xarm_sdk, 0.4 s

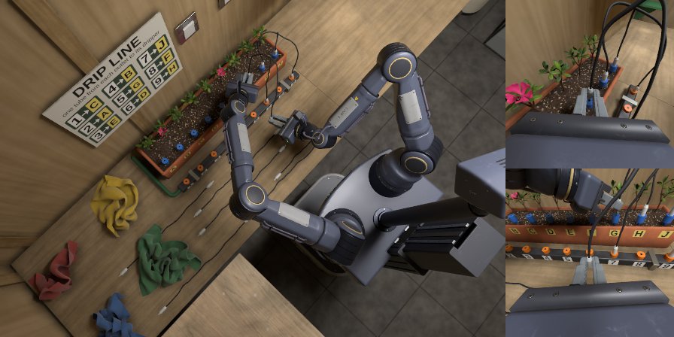R 523 20 113, 85 15 -50, 17 -98 0, 11. L 699 -29 142, 43 -75 -50, -87 -49 0, 11. Base. Camera 275 393 1307, 14 -15 -98, -72 -69 0
right.set_servo_cartesian([522.6, 20.3, 112.7, 179.7, -60.2, 10.2])
right.set_gripper_position(82)
left.set_servo_cartesian([698.6, -28.7, 141.6, 180.0, -60.0, -60.4])
left.set_gripper_position(82)
base.move(0.0, 0.0, 0.0)

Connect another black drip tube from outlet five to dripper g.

right.set_servo_cartesian([522.6, 20.2, 112.7, 179.7, -60.2, 10.3])
right.set_gripper_position(0)
left.set_servo_cartesian([697.3, -28.6, 133.2, 180.0, -60.0, -60.4])
left.set_gripper_position(0)
